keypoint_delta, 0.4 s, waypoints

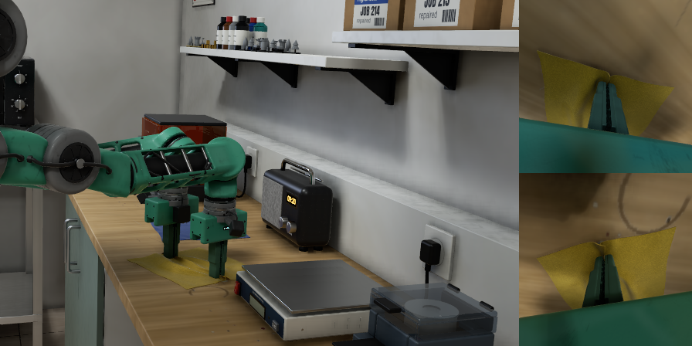R -61 465 1370, 0 100 1, -74 0 -68, 2. L -169 465 1486, 0 100 0, 74 0 68, 2. Base. Camera 460, 1 17 98, 100 -6 0

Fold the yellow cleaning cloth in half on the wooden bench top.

R499493498502500502496500496 L498494499502500502495500496
